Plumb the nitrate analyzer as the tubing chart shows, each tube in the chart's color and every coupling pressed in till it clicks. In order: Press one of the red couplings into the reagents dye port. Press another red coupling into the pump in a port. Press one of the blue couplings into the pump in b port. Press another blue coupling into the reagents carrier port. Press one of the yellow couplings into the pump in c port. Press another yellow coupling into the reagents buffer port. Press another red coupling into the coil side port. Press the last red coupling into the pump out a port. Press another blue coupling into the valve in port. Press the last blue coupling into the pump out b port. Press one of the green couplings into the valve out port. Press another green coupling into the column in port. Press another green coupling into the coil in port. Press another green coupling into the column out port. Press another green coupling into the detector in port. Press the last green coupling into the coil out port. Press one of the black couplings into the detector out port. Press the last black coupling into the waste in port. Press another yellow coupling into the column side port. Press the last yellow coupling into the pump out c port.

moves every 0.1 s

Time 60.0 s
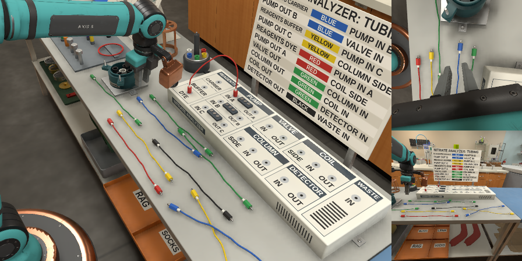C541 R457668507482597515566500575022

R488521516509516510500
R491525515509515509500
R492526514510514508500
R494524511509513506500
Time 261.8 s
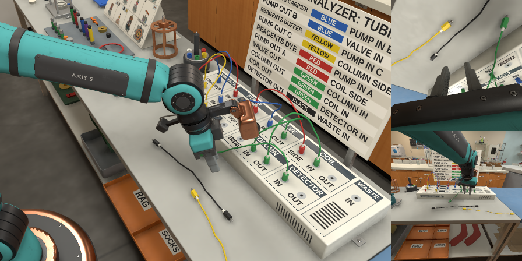C541 R511665414530595500501500600030

R481501519499517510500
R484502521500517510500
R487503525501518510500
R492506528502518510500
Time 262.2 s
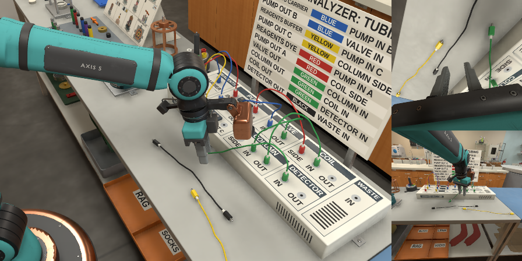C541 R506666422517598495523501597030

R494509530502518509500
R497512532503517509500
R498512533504517508500
R499513534505517508500
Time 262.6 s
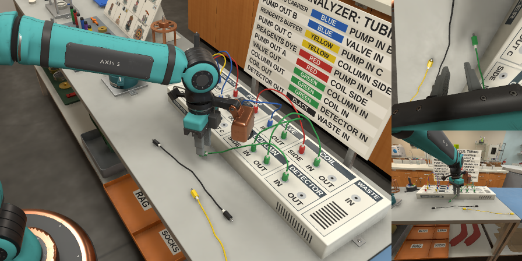C541 R506671434505600496544501590030

R499514533505517507500
R499513529504515506500
R499511524504512505500
R499506518503509504500
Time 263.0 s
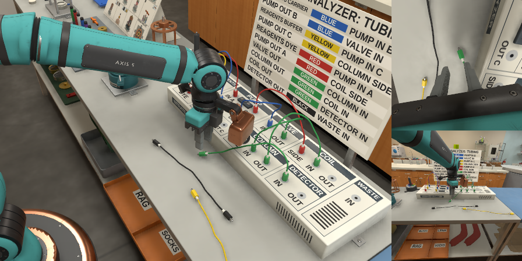C541 R506676444497600501560501580030

R500503512502506503500
R500501507
hold
hold
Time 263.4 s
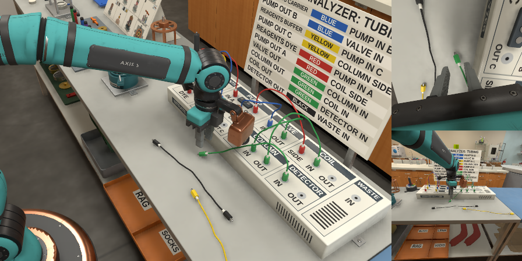C541 R506677447495600502563501578030

hold
R499499500500501500503
R499499499500503499500
R499501499500504499496
R499502499500506499500
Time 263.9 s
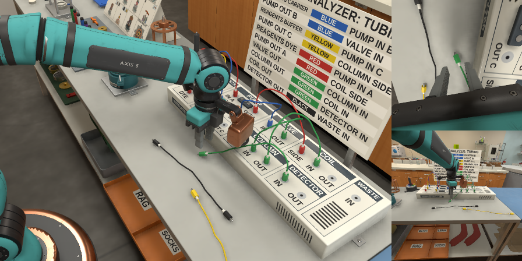C541 R506677446496600503565501576029

R499505500500507499500
R499507501499509499500
R499510501499509499500
R499513501499509499500
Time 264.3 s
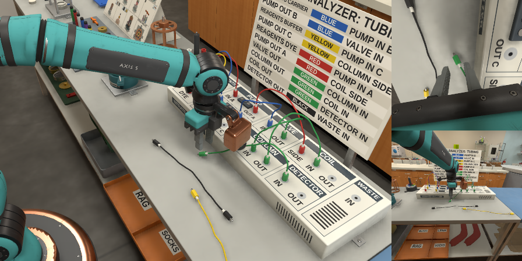C541 R506680447497600502572501569029

R499515501500506500500
R498515501500503500500
R498513501
R498511500
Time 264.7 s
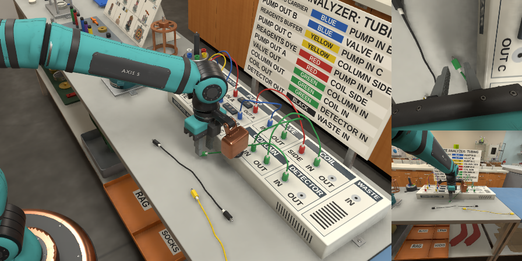C541 R506686447497600502576501565029

R498508500
R499505499
hold
hold
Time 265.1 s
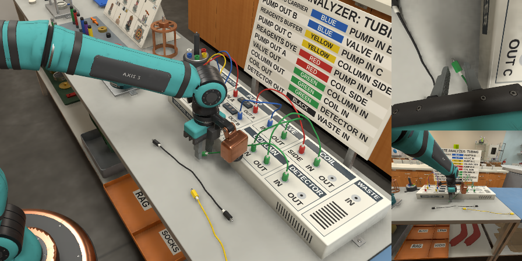C541 R506688447497600502576501565029

hold
R499500501
R499501502500500500471
hold
hold
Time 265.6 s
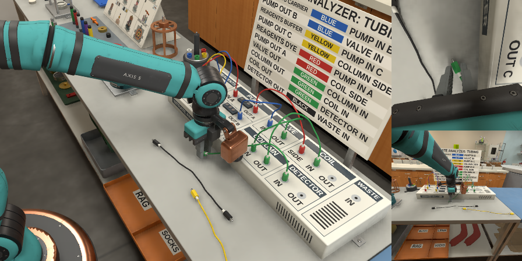C541 R506689447497600502576501565012

hold
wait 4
R499494499500499499500
R498489498499498499500
R497480496499496499500
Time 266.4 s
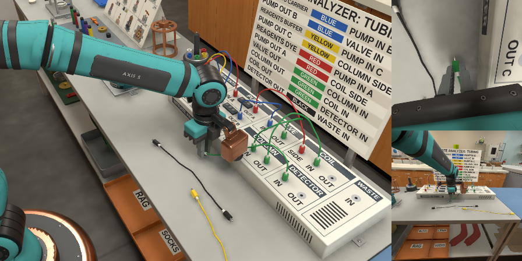C541 R506687447498600502575500566012

R496475493499494499500
R494471488498490498500
R492472482497486497500
R493476477496483495500
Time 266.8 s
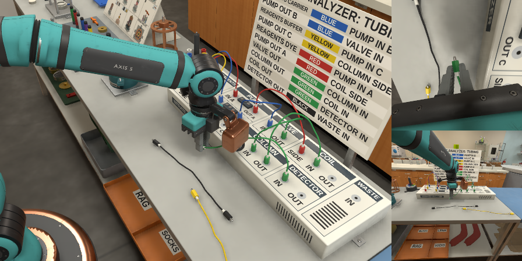C541 R504678443500600499567500574012

R495480473496482494500
R497484472496481492500
R498487473496481492500
R499489472496481491500
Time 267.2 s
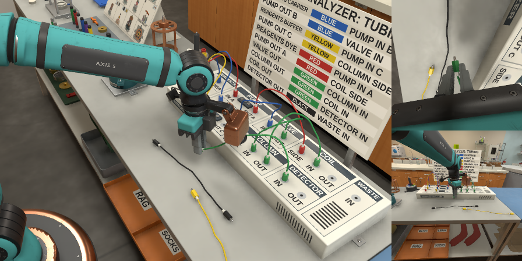C541 R503672433509600496548499588012

R501491472496482491500
R501492471496483490500
R501493472496484490500
R501494476497485491500
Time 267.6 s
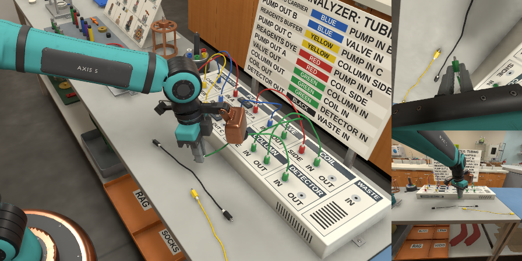C541 R504670422522597495527499596012

R502496480497488493500
R502499485498491495500
R502499489499494496500
hold
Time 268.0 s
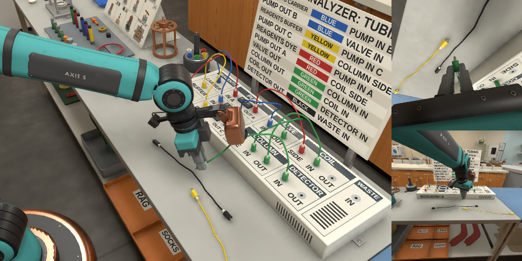C541 R505669416529595496514500599012

hold
hold
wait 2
R501498497500498498500
R503497494500496497500
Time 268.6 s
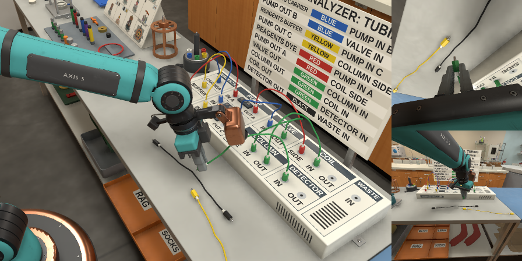C541 R505669415531595496512500599012

R507496490500493496500
R510495488500491494500
R514493484501489492500
R516491481501486491500
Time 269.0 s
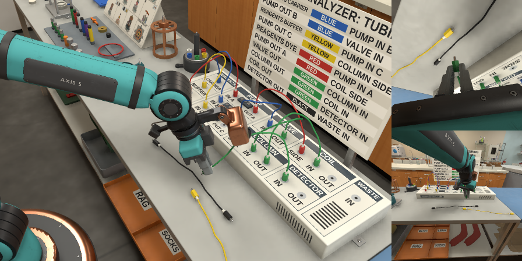C541 R509668411537593500502499600012

R519490480502484490500
R520489479502483490500
R521489480503483490500
R521490481503483490500
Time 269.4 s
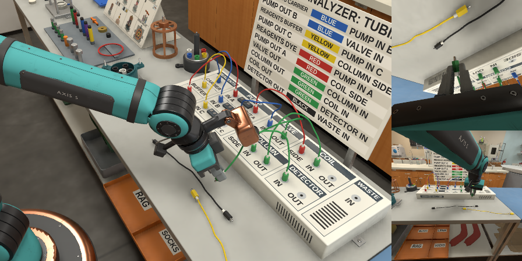C541 R516665403547588511480498598012

R520491482503483490500
R520492482503483490500
R520492482503482491500
R520493482503482491500
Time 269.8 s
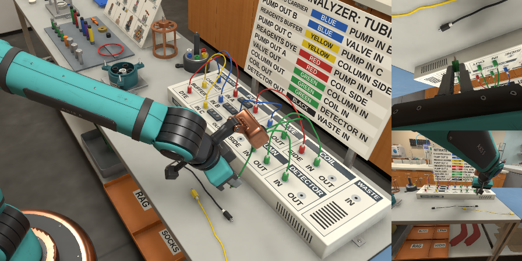C541 R524662397553581526459498591012

R519494484502482491500
R519496486502482492500
R519496488503481493500
R520497490504481494500
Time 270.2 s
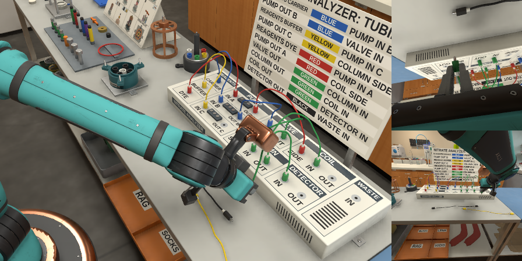C541 R532661391553575540439500579012

R522497491504481494500
R524497494505481495500
R526498496505481495500
R528498497506481496500
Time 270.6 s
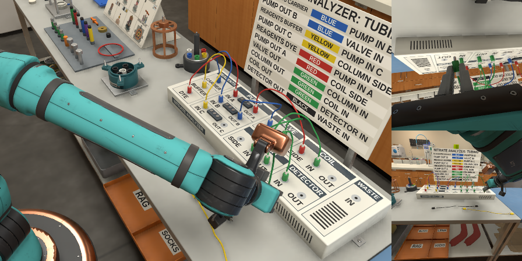C541 R541661388546569556422501562012

R528498499507481496500
R528498501507481497500
R528498503507481497500
R529497506507481498500
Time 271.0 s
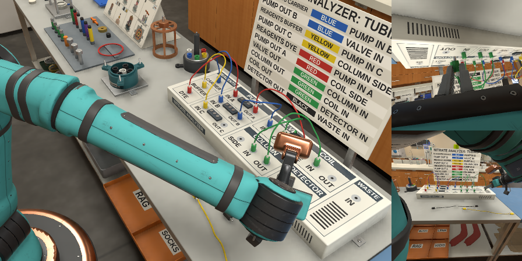C541 R552661388533562571409501542012

R529498509507481498500
R529499512507481499500
R527498514506481499500
R526497516506481499500
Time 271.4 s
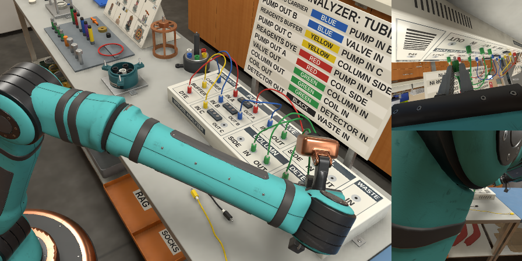C541 R563661392515556582402500519012

R526497520505481499500
R527499524505480500500
R528501527504480500500
R530502528504480501500
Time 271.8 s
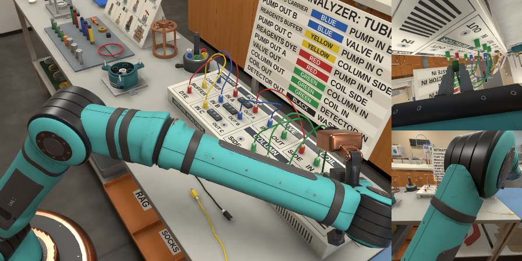C541 R574661399495551586400500494012

R531503529504481501500
R531505530504482501500
R525509526503485501500
R517513520502489501500
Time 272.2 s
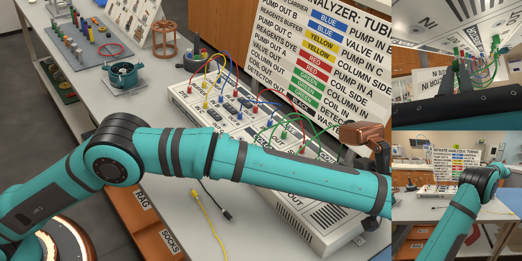C541 R585663409475547584404500471012

R507513512
R501512505501498500500
R499507501
hold
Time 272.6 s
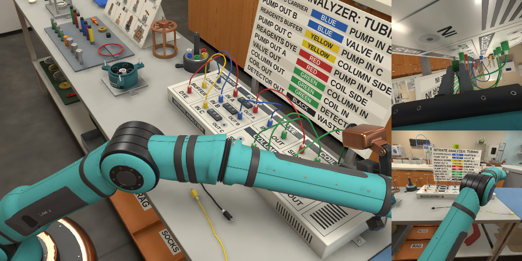C541 R587668412470546584406500466012

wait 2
R498498500
hold
R497499501
R496500502
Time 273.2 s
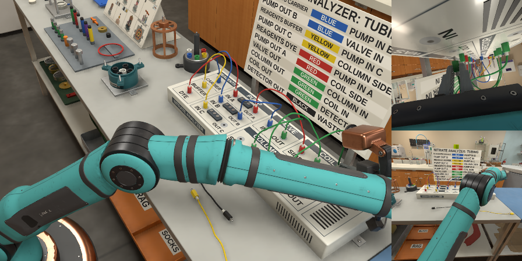C541 R587669412470546584406500466012

R496504501
R497507500
R498507500
R499505501
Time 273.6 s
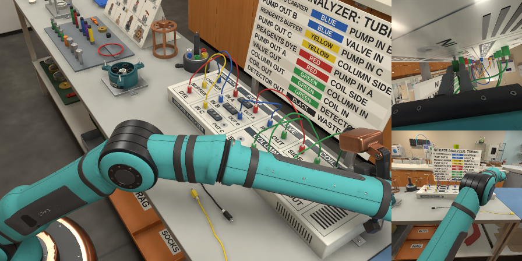C541 R587671413470546584406500466012

R498504501
R497504501
R497505501
R497505501
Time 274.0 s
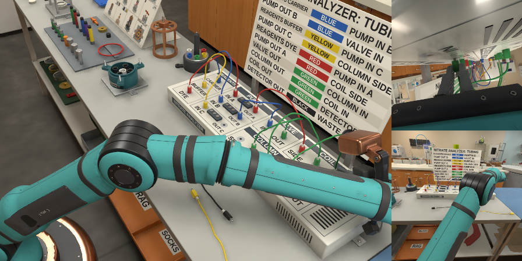C541 R587672413471546584406501467012

R498506501
R498506501
R498506502
R498505502
hold
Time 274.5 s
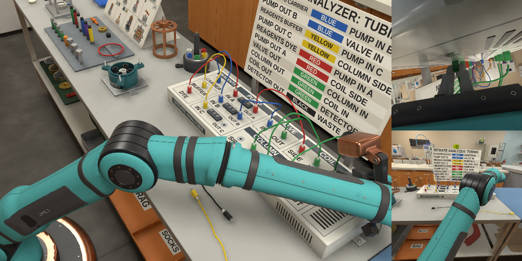C541 R587673413471546584406501467012

R498506502
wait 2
R498504502
R498502502
R498500502
R498499502
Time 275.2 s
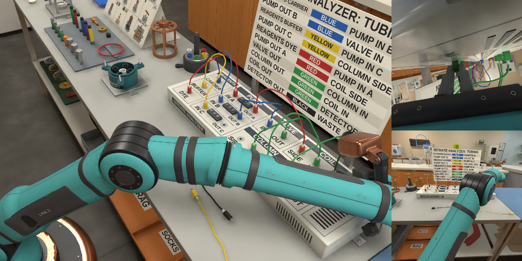C541 R587673413470546584406500466012

R498498501
hold
R498497501
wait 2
R498497501501500500514
R498498501501500500506
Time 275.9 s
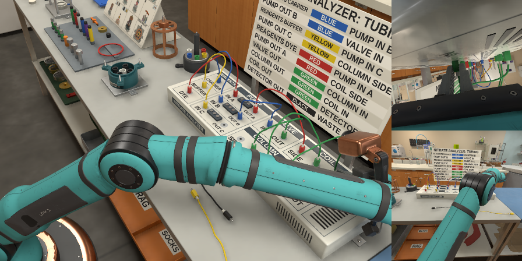C541 R587673413470546583406500466012

hold
R498498501500500500500
hold
hold
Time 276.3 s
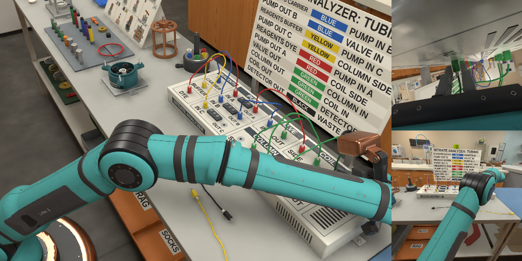C541 R586673413470546584406500466018

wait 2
R500496496
R502493491499501499500
R505488484498502499500
R505483479496503498506
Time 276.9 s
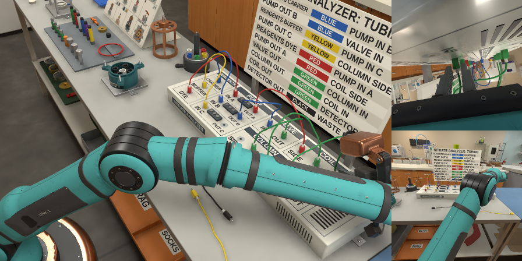C541 R587671410471547583405500467018

R499476475492502497500
R490472473487502496500
R482471474484501494500
R478476475482500494500
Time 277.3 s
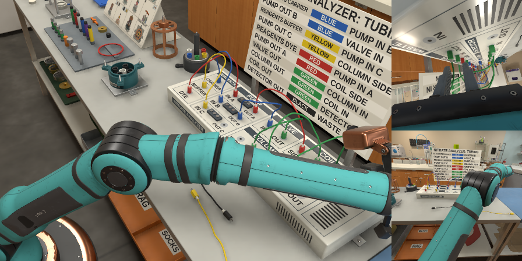C541 R586663401476559577405500470024

R476480476482498494500
R475484476481497494500
R474490476482496493500
R472495477482495493500
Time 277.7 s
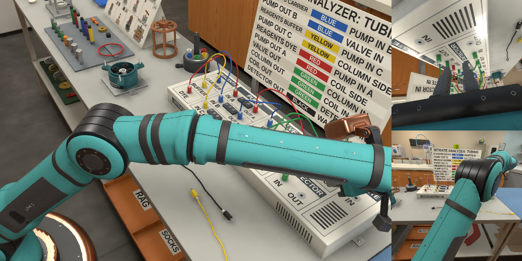C541 R577657392479577561406501467024

R470500480482495493500
R468503483482495492500
R464504487483494492500
R462504489483494492500
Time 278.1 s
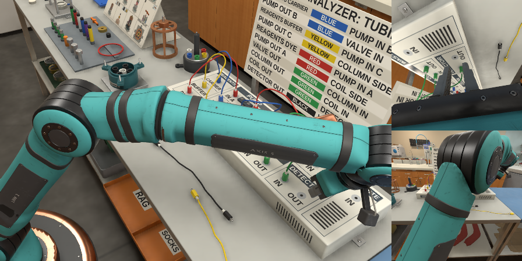C541 R566658385484590541408502461024

R462503492483494492500
R463502495482495492500
R463503498482495492500
R462505499482496492500
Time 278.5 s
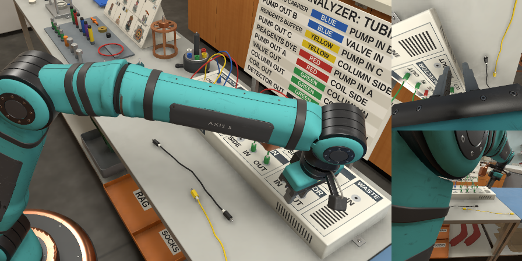C541 R553660383491598520411501454024

R462508501483496491500
R464510503483496491500
R467513506483497491500
R469516507483497491500
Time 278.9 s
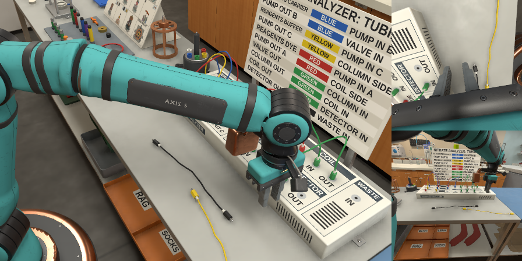C541 R540664384502600498414500450024

R468519510484497490500
R468521511484497490500
R469524513485497490500
R472525515485496490500
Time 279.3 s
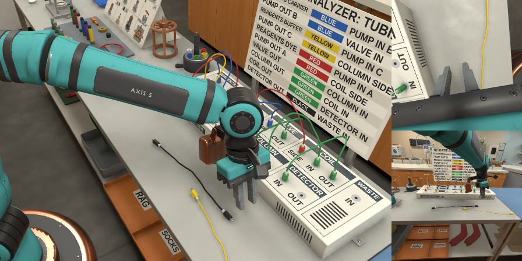C541 R529673388514597478416500446024

R476524515487496491500
R480520514490497493500
R485516511493498495500
R490511508495499496500
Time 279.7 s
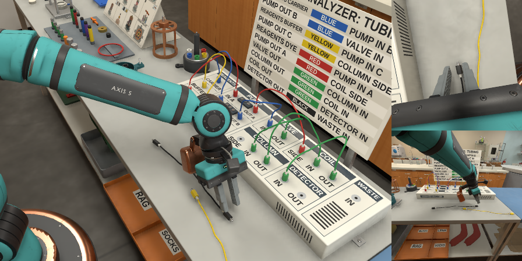C541 R521681393524591466418500443024

R494506504
hold
hold
hold
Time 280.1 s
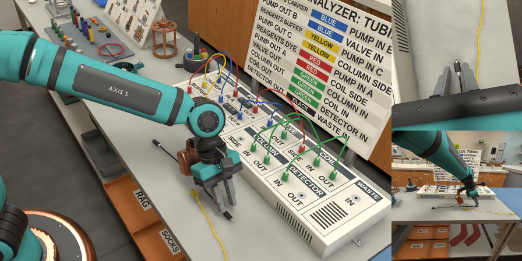C541 R520683394526589463418501443024

R499500501500500500503
R499502501
R499505501499500500496
R499507500
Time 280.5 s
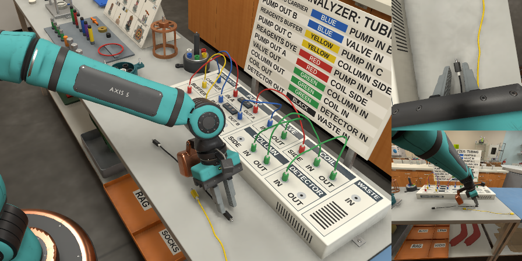C541 R520684395526589463418500443022

R499510500
R499512500
R499511500
R499509500500501499500
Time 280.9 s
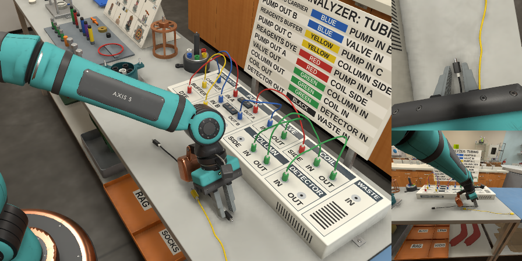C541 R520689394526589463418500443022

R499506499
R499504500
hold
hold
R499499500
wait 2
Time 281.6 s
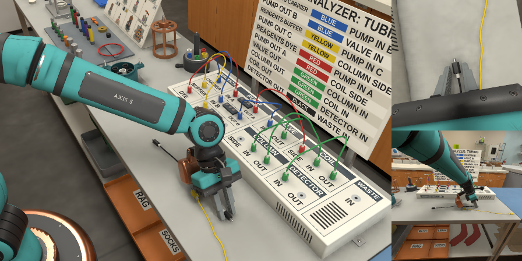C541 R520690394526589462418501443022

R499499500500500500478
hold
hold
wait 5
R500496500501500501500
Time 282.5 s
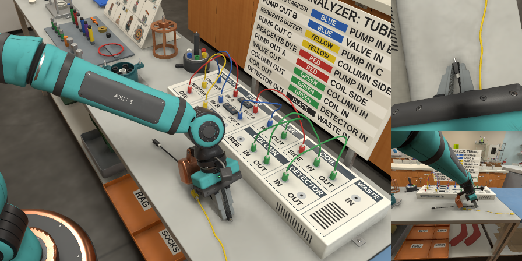C541 R520690394526589462418500443013

R501492499503501502500
R503485497506502504500
R503480494508504505500
R505475491510505506500
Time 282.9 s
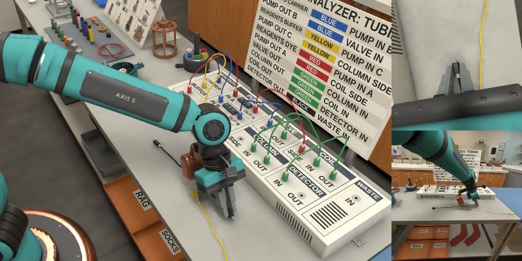C541 R521686393522592467416500445013

R506474490513506507500
R507475491515507508500
R508479492516508508500
R509482492515508508500
